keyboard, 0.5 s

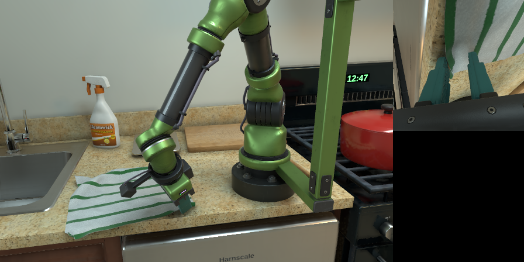R -50 370 608, 14 86 50, -57 -35 75, 28. Camera 394, -1 31 95, 100 4 0

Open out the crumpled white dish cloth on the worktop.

> a3 r19 s9 q3
